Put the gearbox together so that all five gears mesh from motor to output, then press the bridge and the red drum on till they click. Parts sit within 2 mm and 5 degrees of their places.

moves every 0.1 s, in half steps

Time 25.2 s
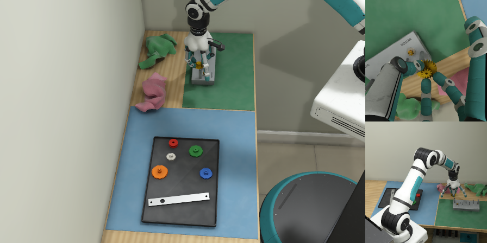C551 R507795568500600499400500498023t500481647i590471645m512517647r489516647l411471645e575666530

R517508573500512500500
R513518556502510499500
R509524532503510501500
R506522513
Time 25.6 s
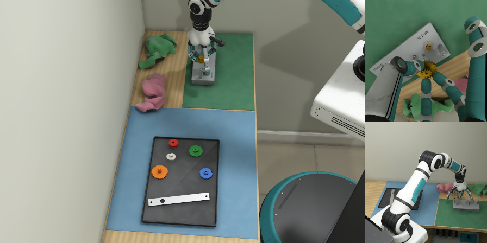C551 R509800578500600500400500506023t500481647i590471645m512517647r489516647l411471645e575671536

R506516506500504500500
hold
R501500502
hold
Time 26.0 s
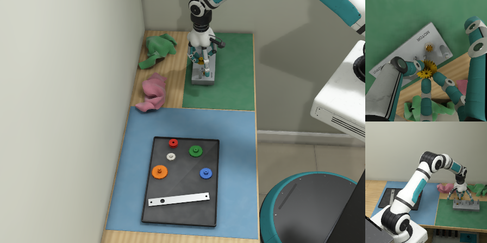C551 R509802578500600500400500507023t500481647i590471645m512517647r489516647l411471645e575672537

hold
R503500501
R503504501
R503508501501498502500
R504510499501496502500
